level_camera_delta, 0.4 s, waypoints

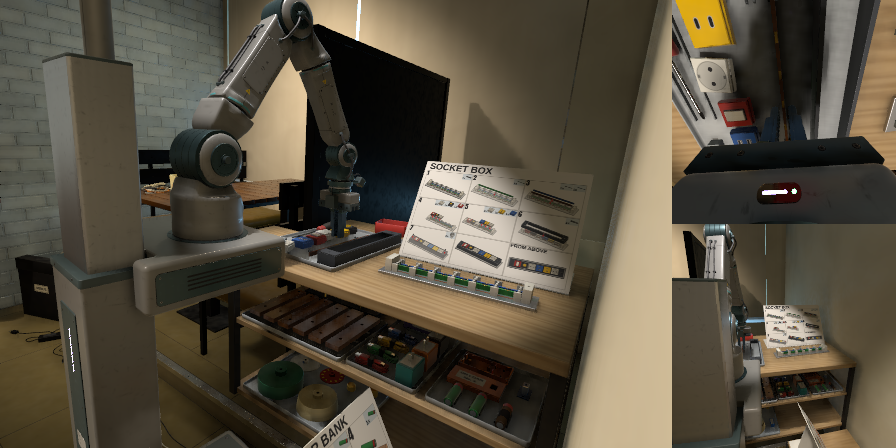R 19 272 1080, 0 100 0, 78 -1 -63, 12. Base. Camera 323, 1 22 97, 100 -5 0

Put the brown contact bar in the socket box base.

R499525501501500501500 B500500500
